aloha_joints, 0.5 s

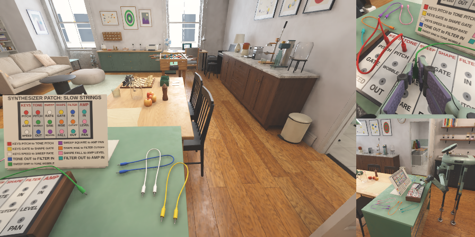R joints -115 60 45 105 116 85 3, 474 578 88, 66 40 -63, 52 -86 0, 11. Torso joints 587. Base. Head -1 31. Camera 246 -3 490, 86 -2 -51, -2 -100 0
[-2.003, 1.045, 0.791, 1.830, 2.017, 1.482, 0.047, 0.09, 0.587, 0.000, 0.000, 0.000, -0.023, 0.541]

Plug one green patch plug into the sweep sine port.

[-2.000, 1.060, 0.787, 1.825, 2.008, 1.498, 0.039, 0.00, 0.587, 0.000, 0.000, 0.000, -0.023, 0.541]
